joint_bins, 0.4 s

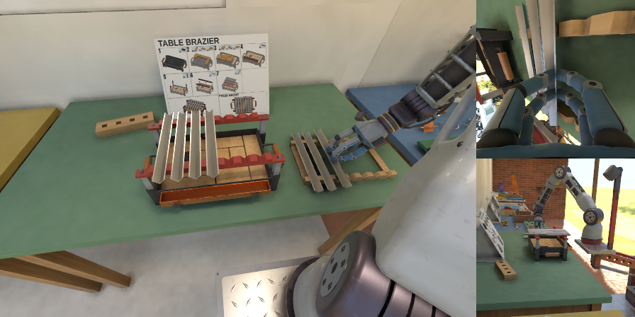R joints 44 38 111 34 66 25, 681 -190 37, 3 68 -73, -4 -73 -68, 0, tips 18 -6 146, 18 6 146, -18 6 146, -18 -6 146. Torso joints 355. Base. Camera 308 179 503, 65 -9 -76, -14 -99 0

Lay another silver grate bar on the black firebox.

127 117 128 126 137 135 1 128 128 128 128 128 128 128 128 128 128 128 128 128 128 128 128
